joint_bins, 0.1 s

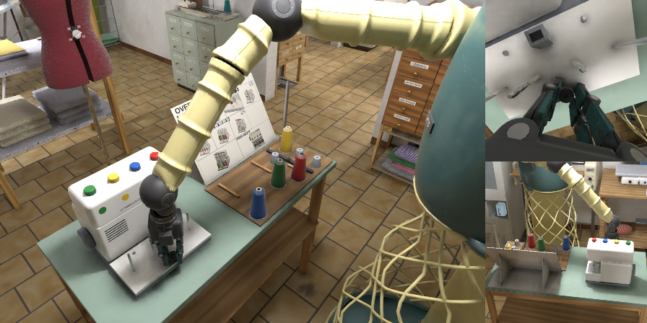R joints 101 -17 33 69 -46 -43 123, 755 235 52, 0 0 -100, -89 -45 0, 24. Torso joints 780. Camera 402 705 794, 24 -76 -61, -95 -30 0

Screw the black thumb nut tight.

128 128 128 128 128 128 126 88 128
